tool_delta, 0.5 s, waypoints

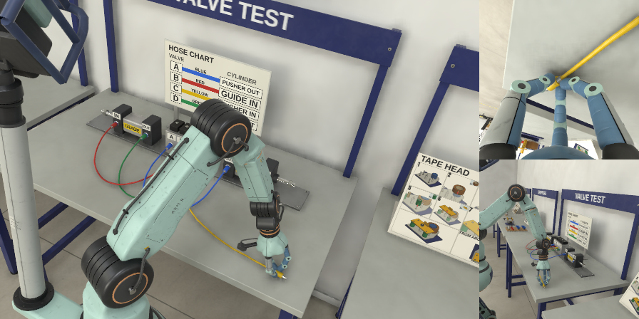R 222 1014 801, 27 95 -13, 40 2 92, 7, tips 0 -16 149, 5 7 145, -8 7 147. Base. Camera 1032, 6 60 80, 99 -11 0

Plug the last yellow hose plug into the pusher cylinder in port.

R494509470499500496493t500516490i495482494m511483490 B500500500
